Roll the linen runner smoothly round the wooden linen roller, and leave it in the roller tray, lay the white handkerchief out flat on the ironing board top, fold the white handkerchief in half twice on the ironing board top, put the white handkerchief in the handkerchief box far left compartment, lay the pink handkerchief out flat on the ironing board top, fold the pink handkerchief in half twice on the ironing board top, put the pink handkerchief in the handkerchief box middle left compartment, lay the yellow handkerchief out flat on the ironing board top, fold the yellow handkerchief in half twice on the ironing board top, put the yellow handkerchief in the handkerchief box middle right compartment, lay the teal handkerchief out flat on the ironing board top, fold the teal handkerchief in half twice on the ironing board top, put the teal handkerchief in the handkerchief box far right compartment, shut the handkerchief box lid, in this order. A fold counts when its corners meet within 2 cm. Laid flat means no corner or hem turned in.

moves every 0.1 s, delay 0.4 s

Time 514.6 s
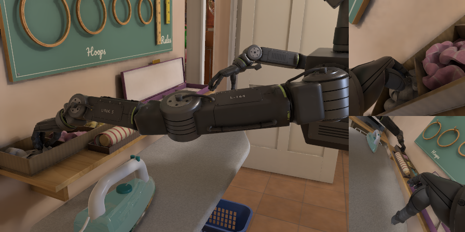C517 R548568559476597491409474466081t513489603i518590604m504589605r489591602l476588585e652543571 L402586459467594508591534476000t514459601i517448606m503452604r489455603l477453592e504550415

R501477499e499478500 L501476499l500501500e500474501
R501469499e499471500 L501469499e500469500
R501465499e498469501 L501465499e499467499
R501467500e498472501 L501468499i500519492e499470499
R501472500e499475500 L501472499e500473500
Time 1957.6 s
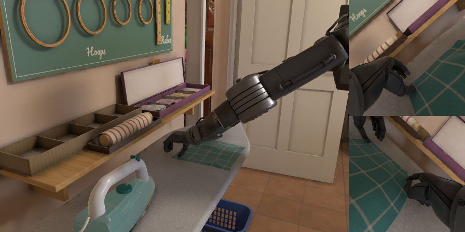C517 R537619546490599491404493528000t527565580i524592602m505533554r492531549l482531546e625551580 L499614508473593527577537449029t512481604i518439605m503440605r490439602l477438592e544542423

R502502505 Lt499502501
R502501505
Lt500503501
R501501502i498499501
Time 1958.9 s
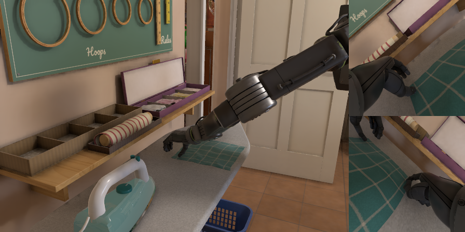C517 R537617548490599491404493528000t527565580i523592603m505533554r492531549l482531546e626550581 L499613508473593527577537449032t512484605i518439605m503440605r490439602l477438592e544542422

R518485489503501506500i501500500 L522487489499500500500t500502500i500498500
R523486486503501507500 L530487486t500503500i500497500m500497500r500497500l500497500e502491480
R527487484503501507500 L536488483e503491478
R530490482503500507500e518506505 L540489481t500504500i500496500m500496500r500496500l500496500e505492476
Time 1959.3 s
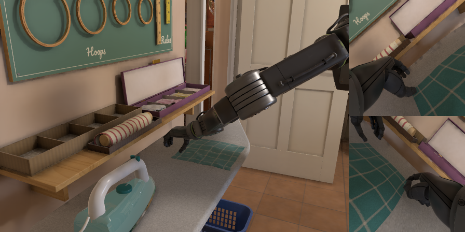C517 R538612547488599493404491528000t527565580i524592602m505533554r492531549l482531546e627549583 L500608507473592527577537449035t513485605i518437605m503437605r490436602l477435592e543539420

R531491481503500507500 L543491478t500502500i500498500m500498500r500498500l500498500
R531493480503500507500 L543493478t500504500i500496500m500496500r500496500l500496500
R529495480503501506500 L543495479t500502500i500498500m500498500r500498500l500498500
R528497481503501506500 L541498480t500504500i500496500m500496500r500496500l500497500
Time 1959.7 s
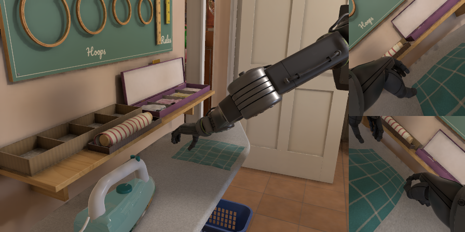C517 R545608543481598496406483528000t527565580i524592602m505533554r492531549l482531546e632550584 L508604503473593526577537448041t513487605i518434605m503434605r489433602l477432592e543537414

R526499481502501505500 L539501482i500498500m500498500r500498500
R524501481502500505500e510510496 L537504482t500504500i500497500m500496500r500497500l500497499e508502487
R523502481502500504500 L538506483
R523502481502500504500 L538507482t500504500i500497500m501497500r500497500l500497499
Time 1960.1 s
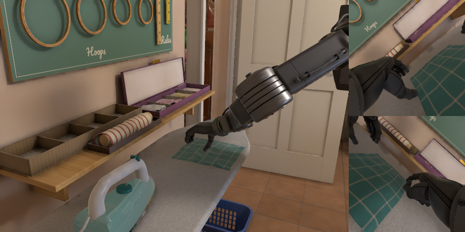C517 R553605538474597500407475528000t527565580i524592602m505533554r492531549l482531546e638553585 L521601497473593526577537448048t512491605i518430605m503430605r489430602l477427592e546536407

R523502481502500504500 L538508481499500500500i500497500r500497500
R523502481502500504500 L537509480t500503500i500496500m500497500r500496500l500498499
R522503481502500504500e514515489 L537510480t500503500m500497500l500498499
R521504481502500504500e518519486 L539511479t500503500i500497500m500497500r500497500l500497499
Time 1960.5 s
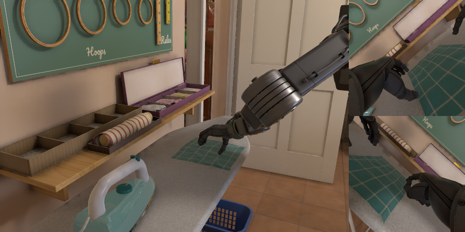C517 R560605532470595502409470528000t527565580i524592602m505533554r492531549l482531546e641556584 L532602491473593526577537448055t512495605i518427605m503426605r489427602l477425591e549536402

R519504483501501504500e521520484 L538511480m500498500l500499500
R515504488501501503500e517516487 L529508484l500499500
hold
R504502497
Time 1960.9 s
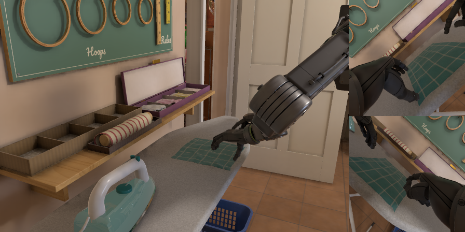C517 R567605526466594504410466527000t527565580i524592602m505533554r492531549l482531546e644560582 L543604485473593525577537448063t512498605i518423605m503423605r489423602l476422590e552539398

hold
hold
hold
hold
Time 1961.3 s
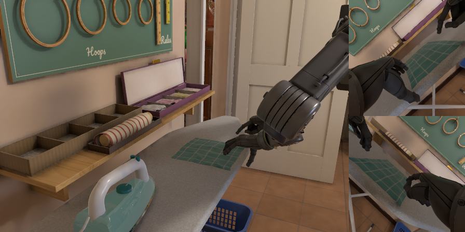C517 R571606523463593505411463527000t527565580i524592602m505533554r492531549l482531546e650565577 L552607481473593525577537448066t512500605i518422605m503422605r489421602l476420590e555541395

Rt500495506i499500500m500500503r500500501
Rt498477520i497499501m500501520r500497510l501498504
Rt492451526i495498502m499522544r499507537l501499522
Rt489437519i495497502m499550546r498535551l498518542
Rt488445505i496497501m499549530r498558541l492549538
Rt492466497m500534508r499549517l493556518
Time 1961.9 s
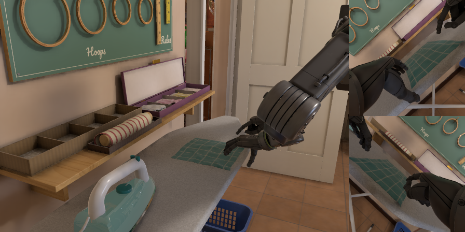C517 R571606523463593505411463527000t527565581i524592602m505533554r492531550l482531546e650566577 L552607481473593525577537448066t512500605i518422605m503422605r489421602l476420590e556541395

Rm500517500r499526501l498537500
Rr500512498l501515495
Rl501505498
Rl500504498
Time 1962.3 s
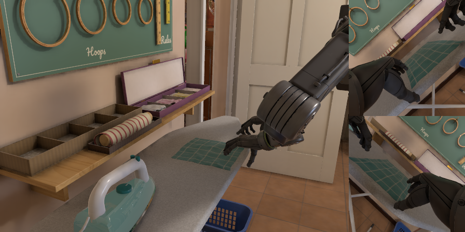C517 R571606523463593505411463527064t517505607i519590604m504573605r491559602l479546588e650566577 L552607481473593525577537448066t512500605i518422605m503422605r489421602l476420590e556541395

hold
Rl500502499
hold
hold
